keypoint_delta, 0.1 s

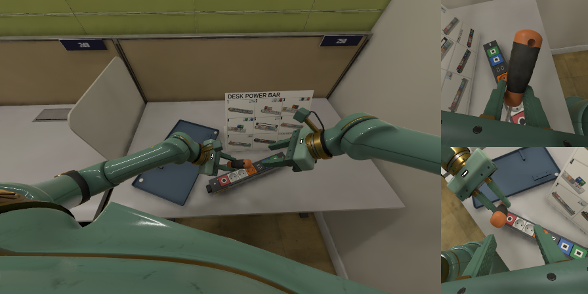R 151 379 242, -58 76 28, 46 2 89, 58. L 41 473 261, 77 63 10, -15 33 -93, 27. Base. Head 16 54. Camera 1425, 0 81 58, 100 0 0

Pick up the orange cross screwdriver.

R500500500500500500500500500 L528501507515479529504497480 B500500500
